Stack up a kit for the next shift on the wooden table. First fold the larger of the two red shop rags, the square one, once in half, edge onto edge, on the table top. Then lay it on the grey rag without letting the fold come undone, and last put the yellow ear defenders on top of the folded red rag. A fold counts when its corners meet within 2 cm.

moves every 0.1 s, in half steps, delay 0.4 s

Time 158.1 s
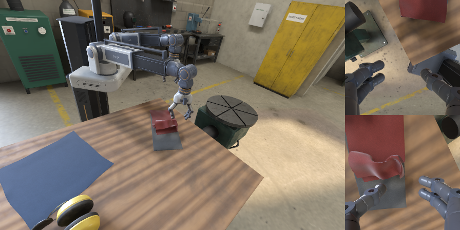C537 R526626415502600501599498516053t500465645i512534646m488534646e505566430 L512610491500600500402500481059t500539646i512463647m488463647e494554508

R496522504t500504500i500496500m500496500
R492546508m500495500
R490560510t500505500i500495500
R490556508t500504500i500496500m500496500
R492546506t500506499i500495499m500495499
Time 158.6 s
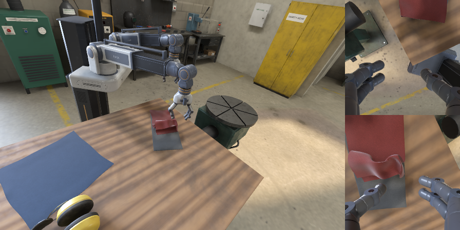C537 R526626415502600500599498516053t500465645i512534646m488534646e505567430 L512610491500600500402500481059t500539646i512463647m488463647e494554508

R496534504t500502500i500498500m500498500
R498530502t500507498i500495499m500494499
R500526500t500499501i500500501m500500501
R498516500
R498504502
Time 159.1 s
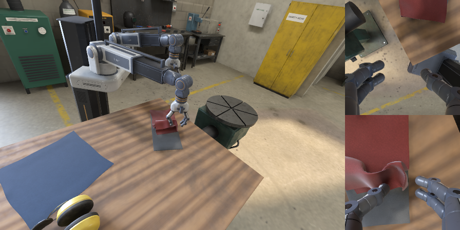C537 R524640417502600500599498516039t500472645i512528646m488528646e503578432 L512610491500600500402500481059t500539646i512463647m488463647e494554508

hold
Rm500501500
hold
hold
Rt500505500i500496500m500495500
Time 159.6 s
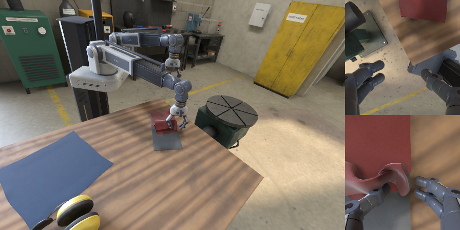C537 R524645417502600500599498516038t500472646i512528647m488527647e503582432 L512610491500600500402500481059t500539646i512463647m488463647e494554508

Ri500495500
Rt500505500i500495500m500495500
Rt500505500i500495500m500495500
Rt500505500i500495500m500495500
Rt500505500i500495500m500495500
Rt500505500i500495500m500495500
Rt500505500i500495500m500495500
Rt500505500i500495500m500495500
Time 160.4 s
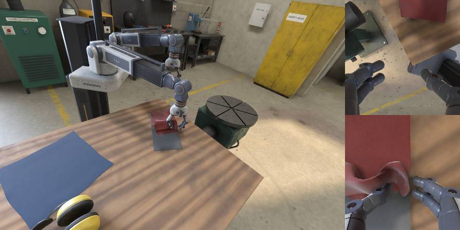C537 R524645417502600500599498516029t500476646i512523647m488523647e503582432 L512610491500600500402500481059t500539646i512463647m488463647e494554508

Rt500505500i500495500m500494500
Rt500505500i500495500m500494500
Rt500505500i500495500m500494500
Rt500505500i500494500m500494500
Rt500505500i500494500m500494500
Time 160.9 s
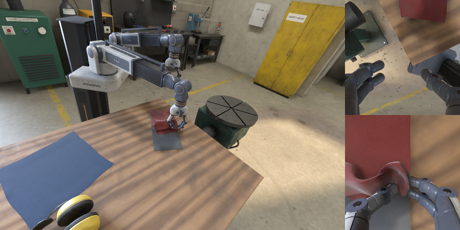C537 R524645417502600500599498516014t500485646i512515647m488515647e503582432 L512610491500600500402500481059t500539646i512463647m488463647e494554508

Rt500506500i500494500m500494500
Rt500506499i500493499m500493499
Rt500502499i500492499m500492499
Rt500509496i500493497m500492496
Rt500520490i500485492m500484492
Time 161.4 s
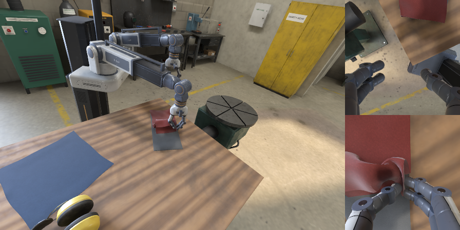C537 R524645417502600500599498516002t500490646i512509647m488509647e503582432 L512610491500600500402500481059t500539646i512463647m488463647e494554508

Rt500530483i500478488m500478487
Rt500532481i500476486m500475486
hold
hold
hold
Ri500476487
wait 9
R500496500
R500488498
R500480494
R502474492
R502474492
R500482496
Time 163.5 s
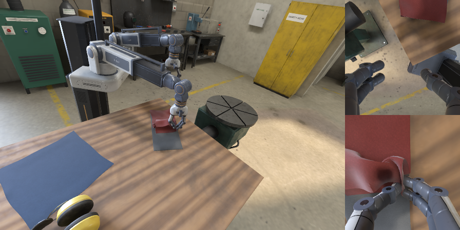C537 R524645417502600500599498516000t500491647i512507648m488507648e503582432 L512610491500600500402500481059t500539646i512463647m488463647e494554508

hold
hold
hold
hold
hold
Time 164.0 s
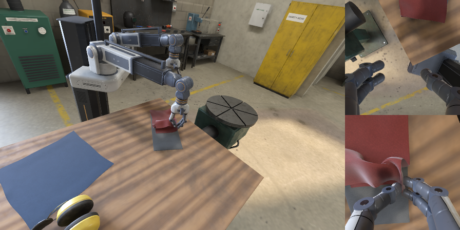C537 R525640415502600500599498516000t500491647i512507648m488507648e504578430 L512610491500600500402500481059t500539646i512463647m488463647e494554508

R502490490 L504506482500502500500t500496500i500504500m500504500
R504482480 L507514462500502498500t500495500i500505500m500505500
R504476472 L511520448500502498500t500495500i500505500
R504478474 L509520450500502498500t500495500i500505500m500505500
R504482472 L509518450500502498500t500494500i500506500m500505500
R506488472 L509518452500502498500t500498499i500501499m500501500
R506494470 L509518454t500492498i500506498m500506499
R506498470 L507518454t500499500i500502500m500502500
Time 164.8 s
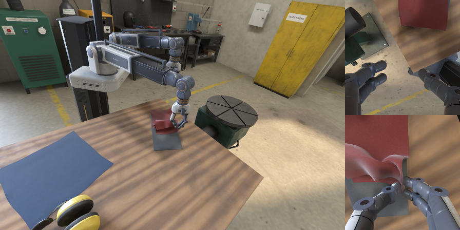C537 R525637410502600500599498516000t500491647i512507648m488507648e505576427 L514613483501600500402501483050t500534646i512467647m488467647e495556502

R506500468 L507520454t500493499i500505499m500505499
R506502468 L507520454t500502501i500500501m500500501
R506502468 L507518454
R506502468 L507518454
R506502468 L507520454
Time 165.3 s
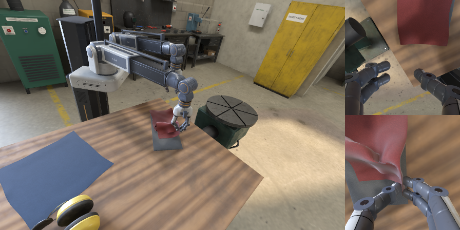C537 R527636403502600501599498516000t500491647i512507648m488507648e507575419 L516618470501600501401502484038t500527645i512473646m488472646e498560490

R504502470 L505518458
R502500482 L504510474
L500502490
hold
hold
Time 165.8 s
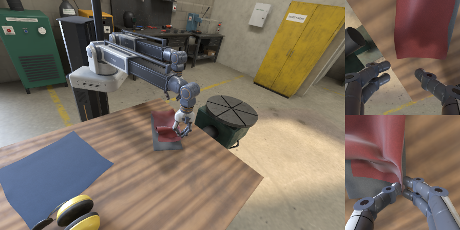C537 R529638394502600501599498516000t500491647i512507648m488507648e509576411 L518624458501600501401501484039t500529646i512472647m488472647e501565478

hold
hold
L502520500t500503500i500497500m500497500
L506542496t500504500i500496500m500496500
L508558494
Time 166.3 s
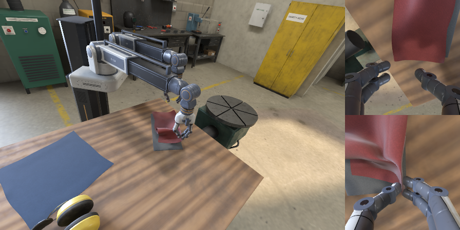C537 R529638392502600500599498516000t500491647i512507648m488507648e510576409 L519625456502600501401502484039t500529646i512472647m488472647e501566475

L508554494
L506548496
L504538498
L500532500
L498526502
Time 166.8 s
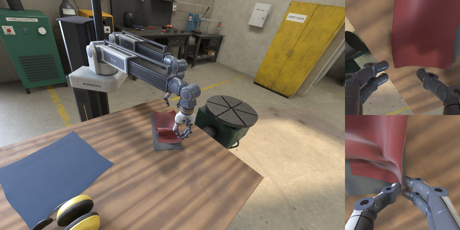C537 R529638392502600500599498516000t500491647i512507648m488507648e510576409 L520633454501600501401502484046t500532646i512469647m488469647e503572474

L498526502
L498524502
L498514502
hold
hold
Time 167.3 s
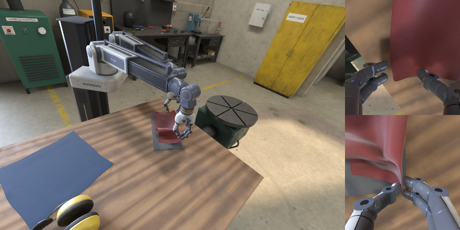C537 R529638392502600500599498516000t500491647i512507648m488507648e510576409 L521643454501600501401502484047t500533646i512469647m488468647e504581473

hold
Lt500495500i500505500m500506500
hold
Lt500495500i500505500
Lt500494500i500505500m500506500
Lt500495500i500505500m500506500
L498496502t500495500i500505500m500506500
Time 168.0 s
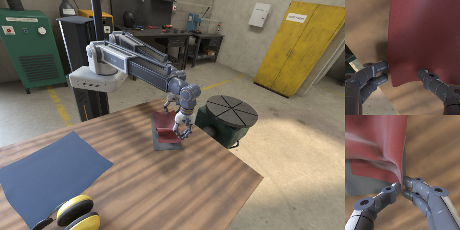C537 R529638392502600500599498516000t500491647i512507648m488507648e510576409 L521647454502600501401502484046t500532646i512469647m488469647e504585473

Lt500494500i500505500m500506500
Lt500494500i500505500m500506500
Lt500494500i500505500m500506500
Lt500494500i500505500m500506500
Lt500495500i500505500m500506500
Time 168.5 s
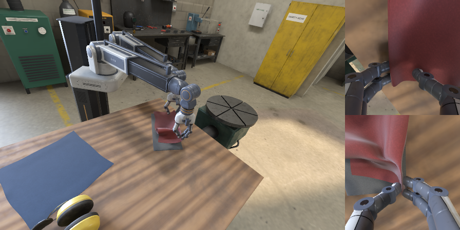C537 R529638392502600500599498516000t500491647i512507648m488507648e510576409 L521647454502600501401502484030t500524646i512476647m488477647e504585473

Lt500494500i500505500m500507500
Lt500494500i500506500m500507500
Lt500494500i500506500m500507499
Lt500494500i500506500m500507499
Lt500493499i500507499m500508499
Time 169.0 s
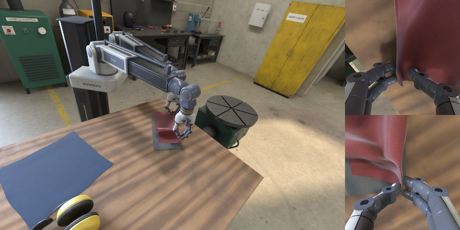C537 R529638392502600500599498516000t500491647i512507648m488507648e510576409 L521647454502600501401502484013t500516646i512484647m488486647e504585473

Lt500497499i500508499m500508499
Li500508499m500504498
Li500509499
Li500509498
Lt500489496i500508496m500509497
Lt500479490i500515492m500517493
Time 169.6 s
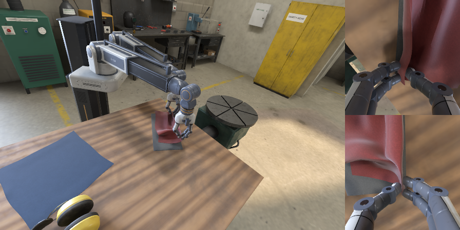C537 R529638392502600500599498516000t500491647i512507648m488507648e510576409 L521647454502600500401502484004t500512647i512489648m488491649e504584473

Lt500470483i500522487m500524488
Lt500469481i500523487m500525486
Lt500473483m500523487
hold
Lt500474484
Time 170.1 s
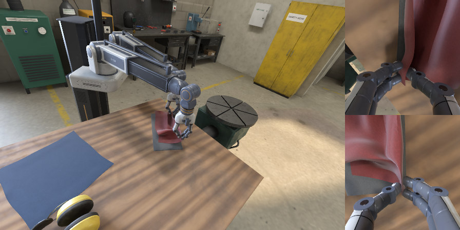C537 R529638392502600500599498516000t500491647i512507648m488507648e510576409 L521647454502600500401502484003t500513647i512493648m488493648e504584473

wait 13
L498492504
L498482504
R498494500 L496472504
R496488500 L494464502
R494482500 L490460502
R494474500 L488456502
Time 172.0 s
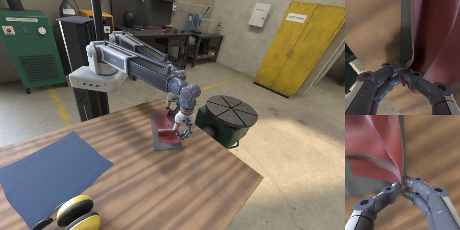C537 R529638392502600500599498516000t500491647i512507648m488507648e510576409 L521647453502600500401502484000t500508645i512495646m488495647e504584473

R492468498 L486450502
R490462496 L484448502
R492470496 L486458504
R496482498 L490476504
hold
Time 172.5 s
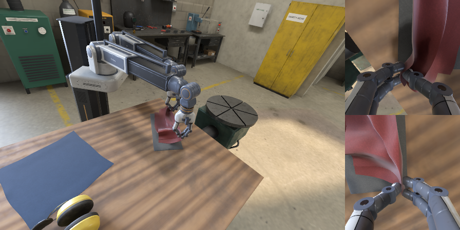C537 R528636392502600500599498516000t500491647i512507648m488507648e509574409 L519638454502600500401502484000t500508645i512496646m488496647e502577473

hold
hold
hold
hold
hold
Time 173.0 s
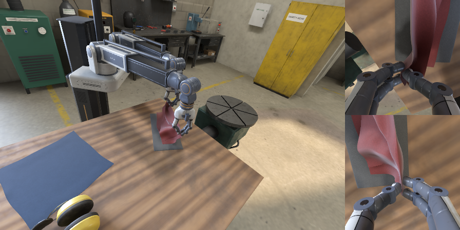C537 R527630391502600500599498516000t500491647i512507648m488507648e508570408 L517631454502600500401502484000t500508645i512496646m488496647e500571473

hold
R498496502
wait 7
R490476496 L490478498
R480458492 L480458494
R474446488 L474446492
R472448488 L472448494
R472448486 L472450494
R470452486 L470452492
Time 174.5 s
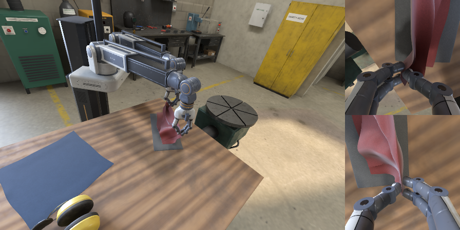C537 R527629390502600500599498516000t500491647i512507648m488507648e508569408 L517630453501600500401502484000t500508645i512496646m488496647e500570473

R466454484 L466458488
R462460481 L462462487
R458464479 L458466487
R456468479 L454470485
R452470479 L452472485
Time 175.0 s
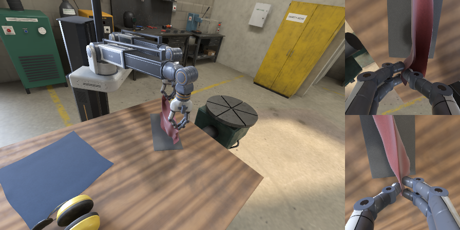C537 R520617387502600500599498516000t500491647i512507648m488507648e502559405 L510617451502600500401502484000t500508645i512495646m488496647e494560471

R452470479 L452472485
R452470477 L452472485
R456472479 L456474485
R470482486 L470482490
R488490494
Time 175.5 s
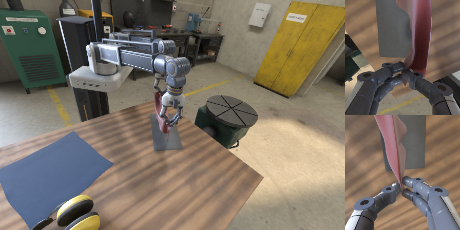C537 R510610382502600501599498516000t500491647i512507648m488507648e493552401 L500610446502600500401502484000t500508645i512495646m488496647e485553467

hold
hold
hold
hold
hold
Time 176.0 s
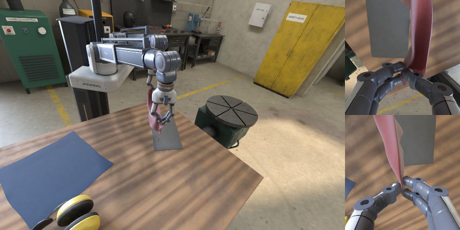C537 R502605379502600501599498516000t500492647i512507648m488507648e486548398 L492605442502600500401502484000t500508645i512495646m488496647e478549464

hold
hold
hold
hold
hold
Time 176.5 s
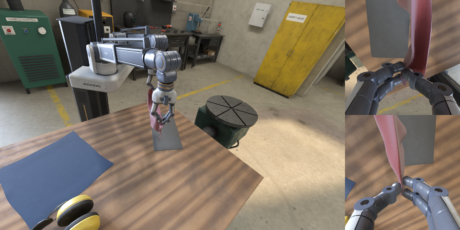C537 R502605378502600501599498516000t500492647i512507648m488507648e486548398 L492605442502600500401502484000t500508645i512495646m488496647e478549464

hold
hold
R498496502488500498500
R498496506476500494500
R496496508468500494500
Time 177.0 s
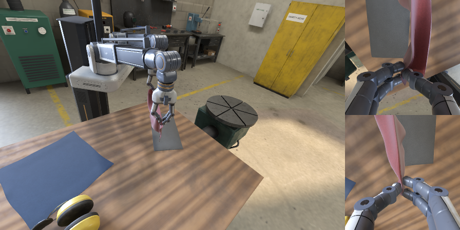C537 R502605378502600501599498516000t500492647i512507648m488507648e486548398 L492605442502600500401502484000t500508645i512495646m488496647e478549464

R496498508468502494500
R498498508468502494500
R498498508470500494500
R498496506480500496500
R498498502490500498500
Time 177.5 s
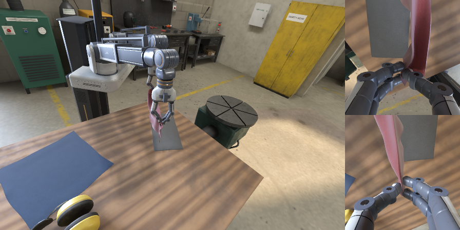C537 R502605379504599488599498516000t500492647i512507648m488507648e484549406 L492605443502600500401502484000t500508645i512495646m488496647e478549464

hold
hold
hold
hold
hold
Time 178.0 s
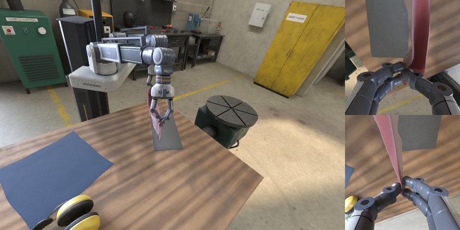C537 R502605380507595468599498516000t500492647i512507648m488507648e481552418 L492605443502600500401502484000t500508645i512495646m488496647e478549464

hold
hold
hold
hold
hold
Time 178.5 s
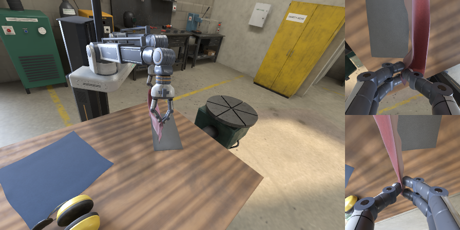C537 R502605380507594468599498516000t500492647i512507648m488507648e481552418 L492605443502600500401502484000t500508645i512495646m488496647e478549464

hold
hold
hold
hold
hold
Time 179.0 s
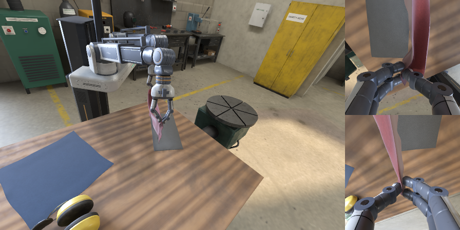C537 R502605380507594468599498516000t500492647i512507648m488507648e481552418 L492605443502600500401502484000t500508645i512495646m488496647e478549464

hold
hold
hold
hold
hold
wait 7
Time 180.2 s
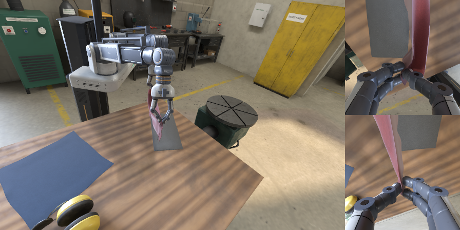C537 R502605380507594468599498516000t500492647i512507648m488507648e481552418 L492605443502600500401502484000t500508645i512495646m488496647e478549464

hold
hold
hold
hold
hold
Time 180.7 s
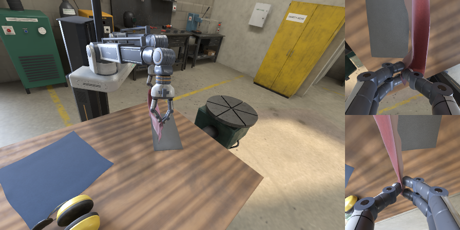C537 R502605380507594468599498516000t500492647i512507648m488507648e481552418 L492605443502600500401502484000t500508645i512495646m488496647e478549464

hold
hold
hold
hold
hold
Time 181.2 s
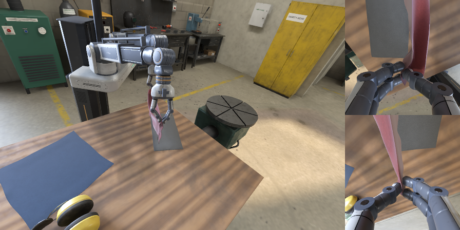C537 R502605380507594468599498516000t500492647i512507648m488507648e481552418 L492605443502600500401502484000t500508645i512495646m488496647e478549464

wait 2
R518480506 L518482508
R538468507 L538470509
R552486511 L552488511
R544518507 L544518511
R494534500 L492534502
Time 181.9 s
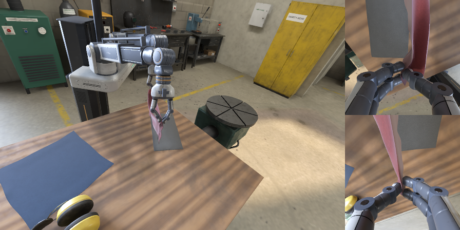C537 R502605380507594468599498516000t500492647i512507648m488507648e481552418 L492605443502600500401502484000t500508645i512495646m488496647e478549464

R444524491 L446524495
R456482495 L456484497
R508448504 L508450506
R548470511 L550472513
R546516509 L548518513
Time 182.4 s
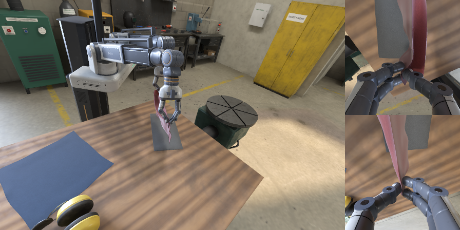C537 R510606381507595468599499516000t500492647i512507648m488507648e488552418 L499606444501600500401501484000t500508645i512495646m488496647e485549464

R494540498 L492540502
R440534491 L440532493
R436506491 L436506493
R470480498 L470484500
R496478500 L496480504
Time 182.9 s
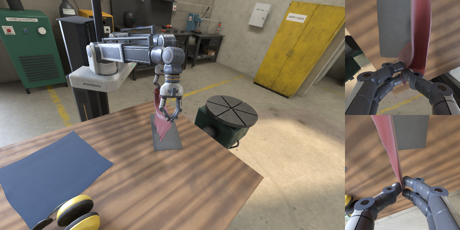C537 R511604381507594468599498516000t500492647i512507648m488507648e489550418 L501605444501600500401501484000t500508645i512495646m488496647e486548465

R500488502
R498496500 L498496502
hold
hold
hold
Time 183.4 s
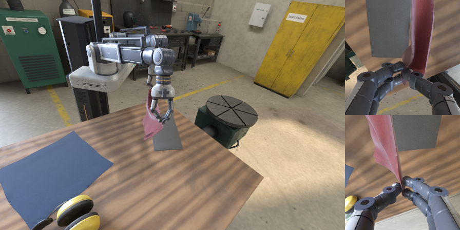C537 R502605380507594468599498516000t500492647i512507648m488507648e481552418 L492605443502600500401502484000t500508645i512495646m488496647e478549464

hold
hold
hold
hold
hold
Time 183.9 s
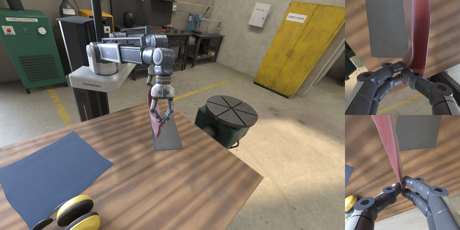C537 R502605380507594468599498516000t500492647i512507648m488507648e481552418 L492605443502600500401502484000t500508645i512495646m488496647e478549464

hold
hold
hold
hold
R522494506504498486500 L522496508502500486500
